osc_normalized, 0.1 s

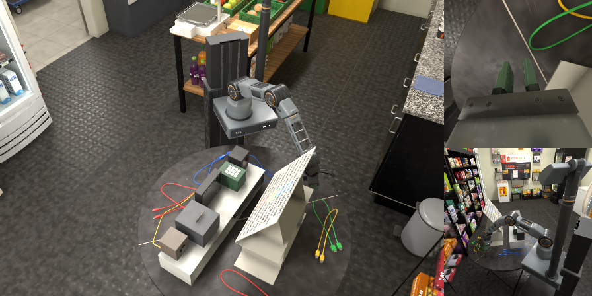R 623 190 99, 11 25 -96, 91 -41 0, 22. Base. Camera 1545 -642 1535, -66 24 -72, 33 94 1

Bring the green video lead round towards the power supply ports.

[0.070, 0.034, -0.045, 0.000, 0.012, -0.001, 0.54, 0.000, 0.000, 0.000]
